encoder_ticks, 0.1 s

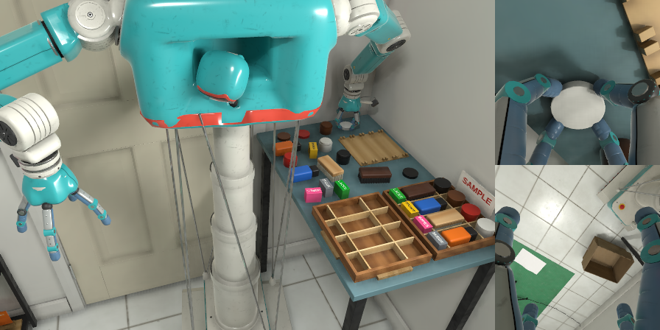R joints 37 70 -35 125 -100 98 146, 354 -333 328, 0 0 -100, 0 100 0, 126, tips 0 -73 123, 72 0 123, 0 72 123, -72 0 123. L joints -48 51 -83 52 -102 -39 16, -392 477 14, -1 -1 -100, 91 41 -1, 44, tips 0 29 122, 28 0 122, 0 -28 123, -29 0 122. Torso joints 656. Base. Camera 918 -69 864, -79 10 -61, 12 99 0
2465,2846,1645,3472,906,3164,3707,126,0,-73,123,72,0,123,0,72,123,-72,0,123,1504,2624,1102,2640,891,1601,2233,44,0,29,122,28,0,122,0,-28,123,-29,0,122,656,0,0,2048

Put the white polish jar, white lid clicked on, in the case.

2465,2846,1645,3471,906,3163,3706,126,0,-73,123,72,0,123,0,72,123,-72,0,123,1467,2685,1129,2751,928,1601,2171,29,0,13,116,5,0,112,0,-5,112,-6,0,112,656,0,0,2048
